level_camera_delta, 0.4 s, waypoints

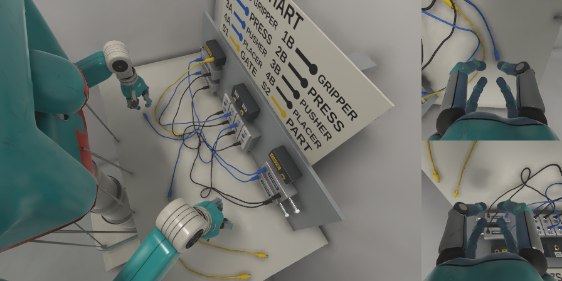R 68 604 86, 40 90 18, 29 -31 91, 30, tips 0 -22 123, 22 0 123, 0 22 123, -22 0 123. L -202 659 501, 11 99 4, -47 9 -88, 30, tips 0 22 123, 22 0 123, 0 -21 123, -21 0 123. Base. Camera 764, 8 88 47, 100 -9 0

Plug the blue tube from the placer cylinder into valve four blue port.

R500500500500500500501t500500500i500500500m500500500r500500500 L498547501504470517501t500500500i500500500m500500500r500500500 B500500500
